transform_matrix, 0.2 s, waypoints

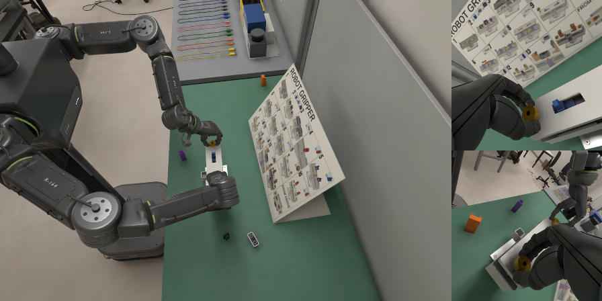R 555 -219 128, 0 0 -100, -26 97 0, 20, tips 12 23 105, 20 56 105, 5 56 105, -8 34 55, -18 32 50. L 551 -22 127, 0 0 -100, -97 -26 0, 21, tips 12 -22 105, 20 -56 106, 6 -56 105, -8 -34 55, -18 -33 50. Base. Camera 614 -592 912, -2 56 -83, 100 -7 -7
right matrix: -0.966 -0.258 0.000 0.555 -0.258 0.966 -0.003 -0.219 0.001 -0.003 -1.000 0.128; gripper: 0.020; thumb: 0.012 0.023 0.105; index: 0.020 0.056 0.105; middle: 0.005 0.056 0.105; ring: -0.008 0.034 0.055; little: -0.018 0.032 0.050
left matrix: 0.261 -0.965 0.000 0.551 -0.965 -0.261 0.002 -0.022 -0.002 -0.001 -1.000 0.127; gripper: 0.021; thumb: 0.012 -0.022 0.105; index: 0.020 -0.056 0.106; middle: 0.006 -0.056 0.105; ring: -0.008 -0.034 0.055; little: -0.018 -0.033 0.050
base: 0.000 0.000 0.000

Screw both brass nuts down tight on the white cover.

right matrix: -0.997 0.079 -0.002 0.555 0.079 0.997 -0.002 -0.220 0.002 -0.002 -1.000 0.127; gripper: 0.004; thumb: 0.013 0.033 0.102; index: 0.019 0.053 0.104; middle: 0.005 0.053 0.103; ring: -0.008 0.034 0.053; little: -0.018 0.033 0.049
left matrix: -0.076 -0.997 0.000 0.551 -0.997 0.076 0.003 -0.023 -0.003 0.000 -1.000 0.128; gripper: 0.004; thumb: 0.013 -0.032 0.102; index: 0.019 -0.051 0.104; middle: 0.005 -0.053 0.103; ring: -0.008 -0.034 0.053; little: -0.018 -0.033 0.048
